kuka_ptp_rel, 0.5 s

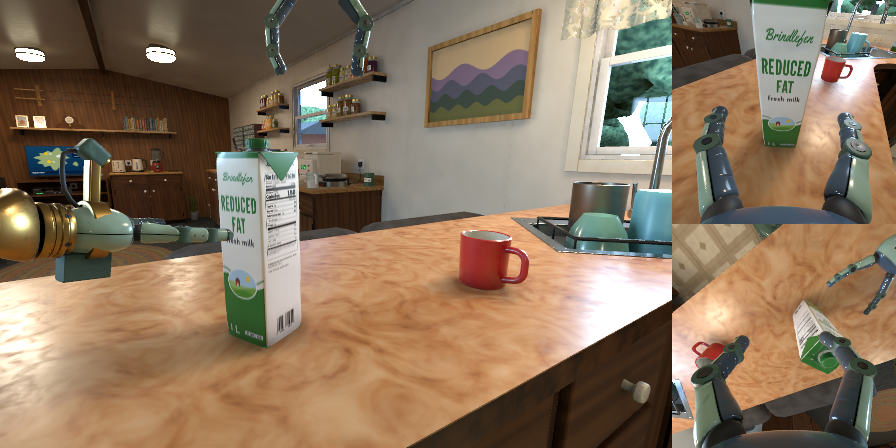R joints 127 48 -104 93 -66 101 161, 395 -200 1216, 0 0 -100, 46 89 0, 56, tips 0 -34 96, 0 33 96. L joints 56 27 -67 99 -121 18 -91, 458 -90 1070, 46 -87 -17, -89 -46 0, 83, tips 0 50 96, 0 -50 96. Torso joints 456. Camera 113 -49 1139, 84 -50 -20, -51 -86 0

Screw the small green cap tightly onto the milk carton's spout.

END
